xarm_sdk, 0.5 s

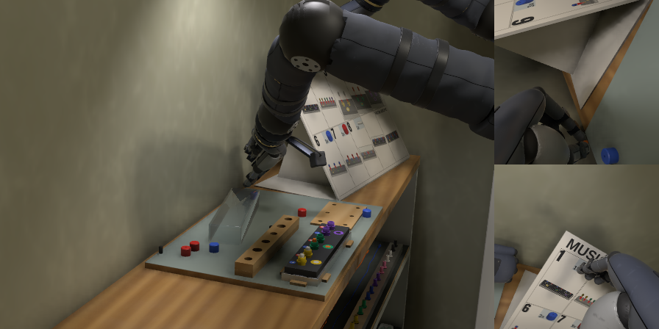R 551 46 259, 0 0 -100, 100 0 0, 96, tips 15 -12 123, 21 106 124, 4 106 125, -13 107 122, -28 104 102. L 643 176 37, 56 14 -82, -31 95 -4, 0, tips 15 -40 124, 16 -55 125, 7 -44 69, -10 -40 61, -22 -40 55. Camera -274 1198 446, 65 -71 -27, -74 -68 3
right.set_servo_cartesian([550.5, 46.3, 258.7, -180.0, 0.0, 90.0])
right.set_gripper_position(850)
right.move_thumb(14.9, -11.9, 123.1)
right.move_index(21.1, 105.6, 124.2)
right.move_middle(3.9, 106.2, 125.3)
right.move_ring(-12.6, 106.7, 121.6)
right.move_little(-28.2, 104.3, 102.2)
left.set_servo_cartesian([643.5, 175.8, 36.6, -177.0, 35.1, -160.5])
left.set_gripper_position(0)
left.move_thumb(15.2, -39.7, 124.4)
left.move_index(16.2, -55.3, 125.4)
left.move_middle(6.5, -44.1, 69.0)
left.move_ring(-9.6, -40.4, 61.2)
left.move_little(-21.5, -39.7, 55.3)

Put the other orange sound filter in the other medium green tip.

right.set_servo_cartesian([550.5, 46.2, 258.8, -180.0, 0.0, 90.0])
left.set_servo_cartesian([616.6, 180.4, 71.0, -177.0, 35.0, -160.4])
left.set_gripper_position(3)
left.move_thumb(15.9, -45.3, 122.8)
left.move_index(17.0, -50.1, 123.8)
left.move_middle(6.5, -43.9, 69.6)
left.move_ring(-9.7, -40.5, 61.6)
left.move_little(-20.9, -39.4, 55.8)
